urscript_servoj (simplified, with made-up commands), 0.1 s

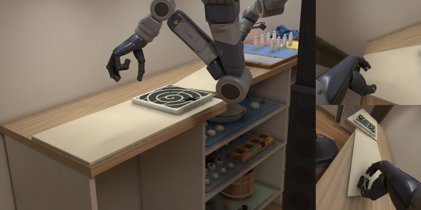R joints 47 69 -9 2 41 -93 -127, 485 -504 45, 1 1 -100, 24 97 1, 48, tips 15 16 125, 23 78 126, 6 78 125, -10 40 66, -21 39 59. L joints -71 17 89 137 -23 -97 -2, 356 293 186, 1 1 -100, -84 -54 -1, 51, tips 15 -13 124, 24 -80 125, 7 -80 125, -10 -40 66, -22 -39 60. Torso joints 695. Base. Camera -543 1140 532, 64 -69 -34, -74 -67 -4
right: servoj([0.8144, 1.2083, -0.1623, 0.0307, 0.7082, -1.6203, -2.2253])
right: rq_move(129)
right: set_thumb([0.015, 0.016, 0.125])
right: set_index([0.023, 0.078, 0.126])
right: set_middle([0.006, 0.078, 0.125])
right: set_ring([-0.010, 0.040, 0.066])
right: set_little([-0.021, 0.039, 0.059])
left: servoj([-1.2477, 0.2938, 1.5571, 2.3895, -0.3952, -1.6921, -0.0277])
left: rq_move(119)
left: set_thumb([0.015, -0.013, 0.124])
left: set_index([0.024, -0.080, 0.125])
left: set_middle([0.007, -0.080, 0.125])
left: set_ring([-0.010, -0.040, 0.066])
left: set_little([-0.022, -0.039, 0.060])
set_torso([0.695])
set_base([0.000, 0.000, 0.0000])

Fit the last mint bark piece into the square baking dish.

right: servoj([0.8143, 1.2099, -0.1624, 0.0275, 0.7081, -1.6196, -2.2260])
right: rq_move(128)
right: set_thumb([0.015, 0.015, 0.125])
right: set_ring([-0.010, 0.040, 0.067])
left: servoj([-0.9100, 0.3718, 1.4409, 2.3668, -0.2731, -1.7264, -0.3029])
left: set_index([0.024, -0.079, 0.125])
left: set_middle([0.007, -0.079, 0.125])
left: set_little([-0.022, -0.040, 0.059])
set_base([0.000, 0.000, 0.0001])
